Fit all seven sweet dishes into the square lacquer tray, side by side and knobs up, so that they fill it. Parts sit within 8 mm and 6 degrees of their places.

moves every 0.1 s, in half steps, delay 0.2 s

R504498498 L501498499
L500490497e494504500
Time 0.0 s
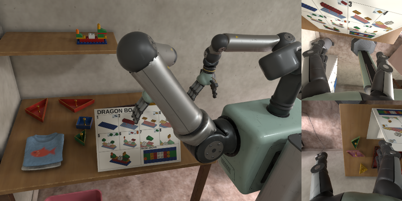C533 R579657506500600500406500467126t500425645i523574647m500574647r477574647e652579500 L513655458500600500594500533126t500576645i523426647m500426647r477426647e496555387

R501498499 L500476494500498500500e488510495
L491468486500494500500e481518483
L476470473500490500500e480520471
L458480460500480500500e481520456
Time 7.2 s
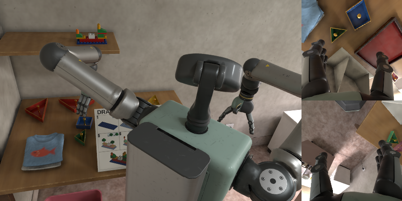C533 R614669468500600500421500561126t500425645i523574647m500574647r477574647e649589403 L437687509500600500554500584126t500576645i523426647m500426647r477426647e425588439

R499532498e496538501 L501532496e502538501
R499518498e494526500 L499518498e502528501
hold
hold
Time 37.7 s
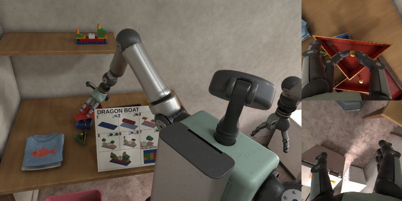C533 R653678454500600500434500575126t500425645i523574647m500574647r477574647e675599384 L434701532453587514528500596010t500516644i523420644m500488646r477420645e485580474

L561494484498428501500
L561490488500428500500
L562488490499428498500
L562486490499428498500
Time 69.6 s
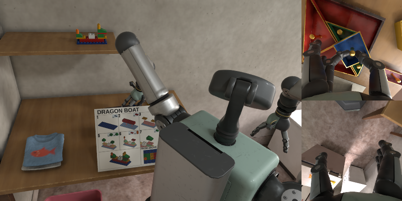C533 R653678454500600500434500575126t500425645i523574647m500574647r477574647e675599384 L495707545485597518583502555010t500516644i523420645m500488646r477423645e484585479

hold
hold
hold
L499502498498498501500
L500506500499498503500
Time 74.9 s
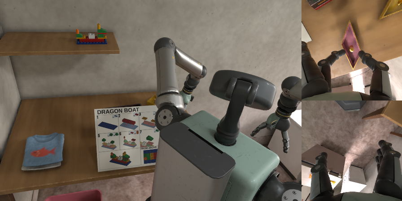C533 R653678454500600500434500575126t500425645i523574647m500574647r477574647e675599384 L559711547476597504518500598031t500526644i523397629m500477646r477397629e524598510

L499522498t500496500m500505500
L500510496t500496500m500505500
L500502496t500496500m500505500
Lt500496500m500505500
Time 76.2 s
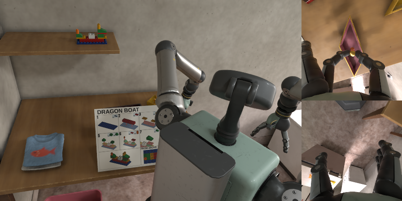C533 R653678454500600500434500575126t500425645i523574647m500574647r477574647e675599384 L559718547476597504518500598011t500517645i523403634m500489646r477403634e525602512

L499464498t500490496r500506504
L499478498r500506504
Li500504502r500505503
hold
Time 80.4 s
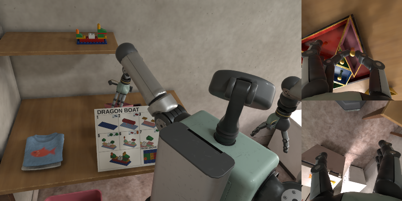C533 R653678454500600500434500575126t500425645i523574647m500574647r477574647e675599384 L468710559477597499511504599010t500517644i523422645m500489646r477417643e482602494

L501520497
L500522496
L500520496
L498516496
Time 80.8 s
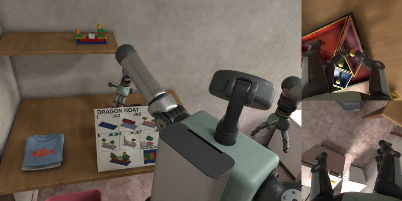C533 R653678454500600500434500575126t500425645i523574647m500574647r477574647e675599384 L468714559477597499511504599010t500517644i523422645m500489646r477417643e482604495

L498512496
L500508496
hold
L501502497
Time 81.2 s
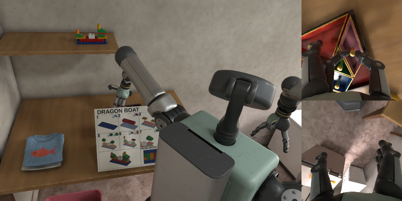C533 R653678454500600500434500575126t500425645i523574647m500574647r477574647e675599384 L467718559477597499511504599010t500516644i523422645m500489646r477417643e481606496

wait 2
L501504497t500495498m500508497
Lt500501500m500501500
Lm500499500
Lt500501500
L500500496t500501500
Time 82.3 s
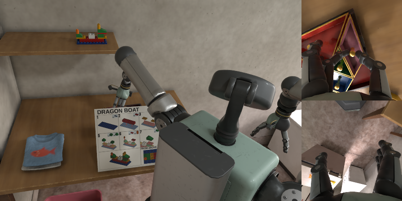C533 R653678454500600500434500575126t500425645i523574647m500574647r477574647e675599384 L468718559477597499511504599015t500519644i523422645m500486647r477418643e481606496

L512444501500498500500t500508500i500486492m500491500r500487491
L529444508502490499500t500503500i500488491r500491493
L546450518505480496500i500490492r500493494
L566462526507468492500i500493494m500499500r500494495
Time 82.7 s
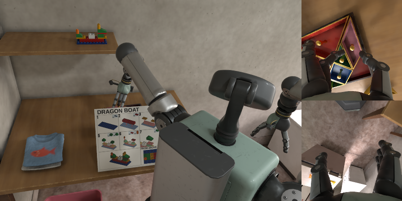C533 R653678454500600500434500575126t500425645i523574647m500574647r477574647e675599384 L470708560477597499510504599037t500529645i523406636m500474647r477405635e482602494

L580472532508456489500
L588482535509452487500
L589488537509450487500i500499499
L585492537508452489500
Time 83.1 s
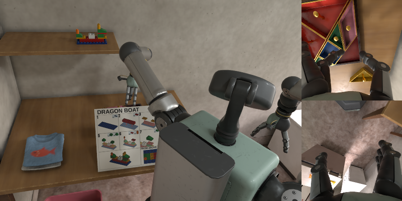C533 R653678454500600500434500575126t500425645i523574647m500574647r477574647e675599384 L485701566483599499483498599038t500529645i523398630m500473647r477398629e486601496

L579494539506454490500
L573500545504456489500
L568506549504456489500
L568512549505456491500
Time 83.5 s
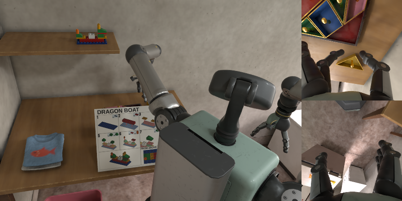C533 R653678454500600500434500575126t500425645i523574647m500574647r477574647e675599384 L504699575492600499449496586038t500529645i523398629m500473647r477397629e492606504

L570516548503456492500
L562516541503466492500
L551516531502480495500
L534514519501490497500
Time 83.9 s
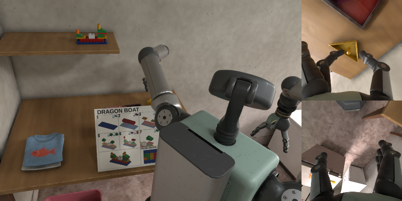C533 R653678454500600500434500575126t500425645i523574647m500574647r477574647e675599384 L520703588498600499422499563038t500529645i523398629m500473647r477397629e510613514

L520512510
L508506503
hold
hold
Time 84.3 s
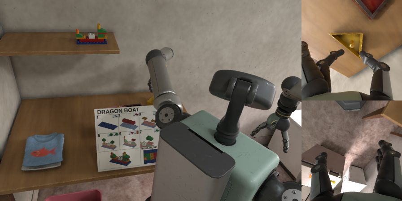C533 R653678454500600500434500575126t500425645i523574647m500574647r477574647e675599384 L526707591499600499419500559038t500529645i523398629m500473647r477397629e515616516

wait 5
L498496496
hold
L500496496
hold
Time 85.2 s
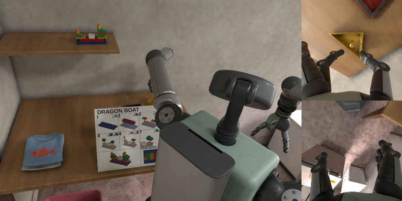C533 R653678454500600500434500575126t500425645i523574647m500574647r477574647e675599384 L525706591500600499420500560038t500529645i523398629m500473647r477397629e515616516

L500498496t500499500m500502500
L501510497502500499500t500496500m500505500
L501522497
L499534498t500496500m500505500
L499540498t500496500m500505500
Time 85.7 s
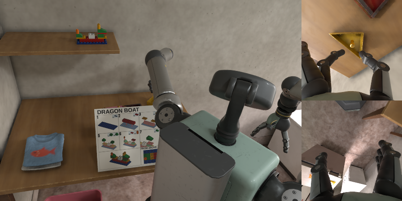C533 R653678454500600500434500575126t500425645i523574647m500574647r477574647e675599384 L526708591500600500420500560034t500527645i523398629m500476647r477397629e515616516

L500538496t500496500m500505500
L500532496t500496500m500505500
L500520496t500496500m500505500
L500510496t500496500m500505500
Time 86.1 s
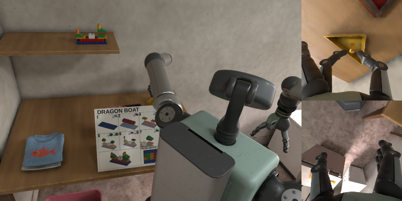C533 R653678454500600500434500575126t500425645i523574647m500574647r477574647e675599384 L526717591500600500420500560024t500523645i523398629m500481647r477397629e514620517

Lt500496500m500505500
Lt500496500m500505500
Lt500496500m500505500
Lt500499500m500503499
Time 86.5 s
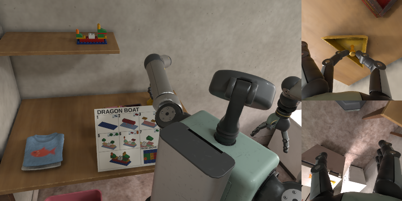C533 R653678454500600500434500575126t500425645i523574647m500574647r477574647e675599384 L526719591500600500420500560014t500518645i523398629m500487647r477397629e514622518

Lt500496498i500503502m500509496r500502501
Lt500492497i500506505m500514493r500505504
L498490496t500490496i500506505m500516493r500506505
L498478496t500489496i500506505r500506505
L500466496i500506505r500506505
L502458495i500507504r500507505
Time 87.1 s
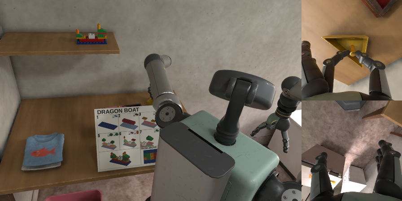C533 R653678454500600500434500575126t500425645i523574647m500574647r477574647e675599384 L525718591500600500420500560011t500518644i523403634m500489646r477402633e514621518

L500456496i500507504r500507504
L498462496i500507504r500507504
L499476498i500507504r500507504
Lr500507504
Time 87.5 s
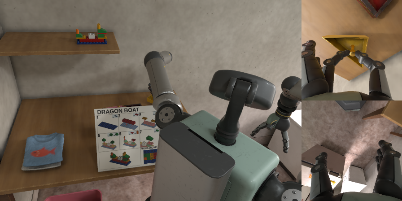C533 R653678454500600500434500575126t500425645i523574647m500574647r477574647e675599384 L526711591500600500420500560010t500517644i523411639m500489646r477410639e514617517

Li500506503r500507504
Li500505503r500506503
L500496496
hold
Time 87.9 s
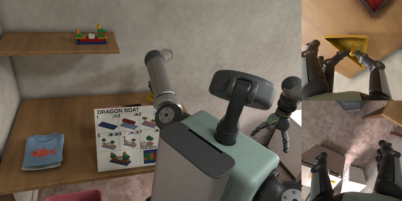C533 R653678454500600500434500575126t500425645i523574647m500574647r477574647e675599384 L526709591500600500420500560010t500517644i523418643m500489646r477418643e514616516

hold
hold
L498484496500504500500
L497468495500512500500
L493456490502532499500
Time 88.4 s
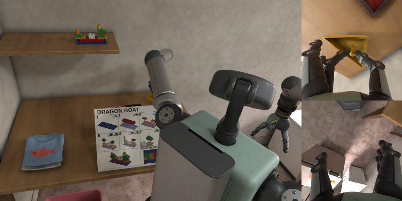C533 R653678454500600500434500575126t500425645i523574647m500574647r477574647e675599384 L526709591500600500420500560010t500517644i523421645m500489646r477421645e514616516

L486452485499552498500
L480454481499562498500
L474464479500566500500
L467474474500568500500
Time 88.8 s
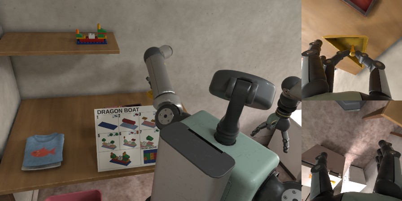C533 R653678454500600500434500575126t500425645i523574647m500574647r477574647e675599384 L524701589501600500435501576010t500517644i523421645m500489646r477421645e513611514

L464482471500566500500
L461490470500566500500
L461496470501566502500
L463500469499566503500
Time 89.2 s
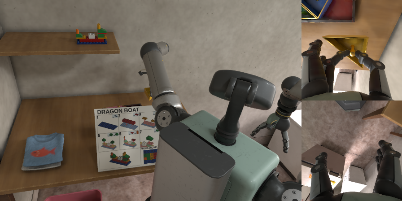C533 R653678454500600500434500575126t500425645i523574647m500574647r477574647e675599384 L516695584501600499486501599010t500517644i523421645m500489646r477421645e506602508

L465504468498566501500e479488484
L465508468500566500500
L465510468500568500500
L465510468498566501500
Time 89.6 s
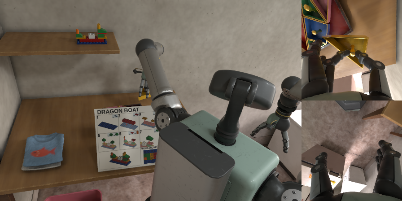C533 R653678454500600500434500575126t500425645i523574647m500574647r477574647e675599384 L509696579500600499530501595010t500517644i523421645m500489646r477421645e502599505

L465512468498566501500
L468514471500566500500
L468518471500566500500
L471526472501558502500
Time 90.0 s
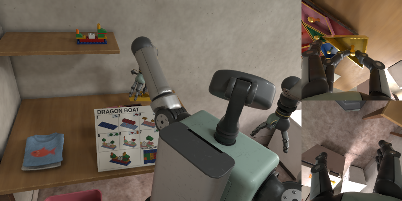C533 R653678454500600500434500575126t500425645i523574647m500574647r477574647e675599384 L500700572499600498577502564010t500517644i523421645m500489646r477421645e498595499

L475532476501548502500
L483530484500530500500
L491524491500512500500
L497512495
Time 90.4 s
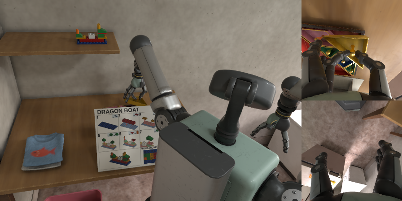C533 R653678454500600500434500575126t500425645i523574647m500574647r477574647e675599384 L495705568498600499595502532010t500517644i523421645m500489646r477421645e497594498

hold
hold
hold
hold
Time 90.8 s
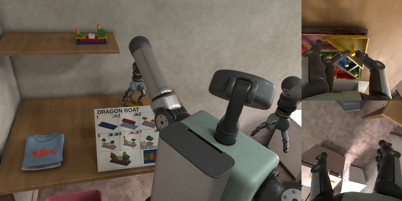C533 R653678454500600500434500575126t500425645i523574647m500574647r477574647e675599384 L494709567498600499596502526010t500517644i523421645m500489646r477421645e496595499

L498496496498500501500
hold
L498500496
L498504496
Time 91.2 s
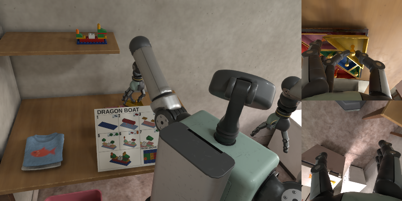C533 R653678454500600500434500575126t500425645i523574647m500574647r477574647e675599384 L494709566497600498596503526010t500517644i523421645m500489646r477421645e496595499

L498512496
L501518497
L501522497
L501520497
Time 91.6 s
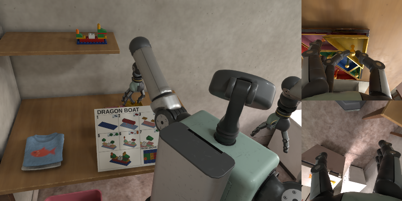C533 R653678454500600500434500575126t500425645i523574647m500574647r477574647e675599384 L493711566497600498596503526010t500517644i523421645m500489646r477421645e496596499

L501518497
L500516496
L498512496
L499508498
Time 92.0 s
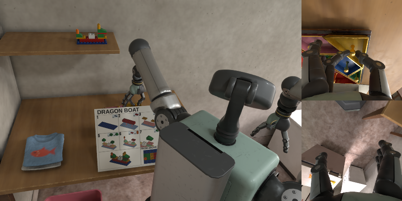C533 R653678454500600500434500575126t500425645i523574647m500574647r477574647e675599384 L494716566497600498596503526010t500517644i523421645m500489646r477421645e496599501

hold
hold
hold
L499502498t500493497i500501500m500512495r500501500
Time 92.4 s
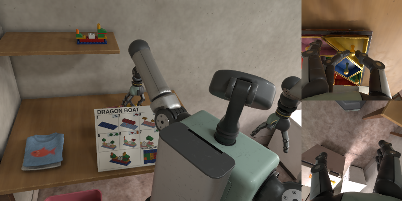C533 R653678454500600500434500575126t500425645i523574647m500574647r477574647e675599384 L494718566497600498596503526010t500517644i523422645m500489646r477422645e495600502

L499504498t500498499m500504498
L501502497t500501500i500499500m500499500r500499500
Li500499500r500499500
L498498496t500501500
L498494496t500501500m500499500
L501484497t500503500m500497500
L501470497t500508500i500492496m500491500r500492496
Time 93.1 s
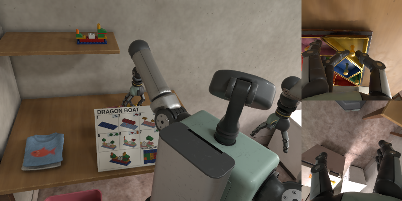C533 R653678454500600500434500575126t500425645i523574647m500574647r477574647e675599384 L494718566497600498596503526014t500518644i523421645m500487647r477421645e495600502

L500456496t500511501i500486492m500488500r500486492
L502448490i500483489m500489500r500483489
L503440483i500486490r500485489
L505434478502500499500t500502500i500490492m500497500r500489492
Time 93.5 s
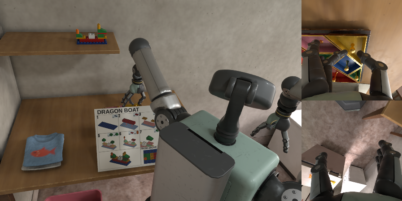C533 R653678454500600500434500575126t500425645i523574647m500574647r477574647e675599384 L494713566497600498596503526027t500524644i523414641m500479647r477414642e496597500

L508426470501500497500i500494495
L508422467501500497500i500496497r500497497
L506430471501500497500r500499499
L507444477501500497500i500499499r500499499e489478468
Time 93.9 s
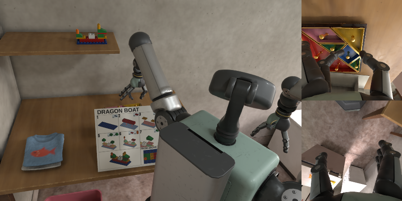C533 R653678454500600500434500575126t500425645i523574647m500574647r477574647e675599384 L495697561498600499596502526038t500529645i523399631m500473647r477399630e496585489

L503460483e485492478
L501474488e490498489
L501486493
hold
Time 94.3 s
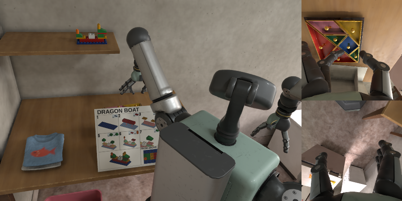C533 R653678454500600500434500575126t500425645i523574647m500574647r477574647e675599384 L496687557500600500596500526038t500529645i523398630m500473647r477398629e494581484

L501498497
hold
hold
hold
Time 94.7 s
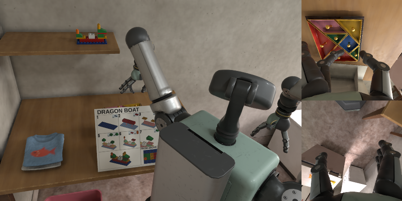C533 R653678454500600500434500575126t500425645i523574647m500574647r477574647e675599384 L496685557500600500596500526038t500529645i523398629m500473647r477398629e493581483

hold
L501498497
hold
hold
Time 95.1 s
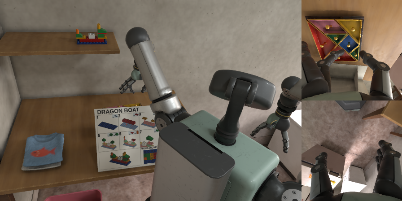C533 R653678454500600500434500575126t500425645i523574647m500574647r477574647e675599384 L496685557500600500596500526038t500529645i523398629m500473647r477398629e493581483

hold
hold
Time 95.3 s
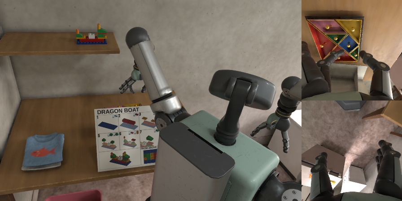C533 R653678454500600500434500575126t500425645i523574647m500574647r477574647e675599384 L496685557500600500596500526038t500529645i523398629m500473647r477398629e493581483

hold
hold
hold
L499498498
done
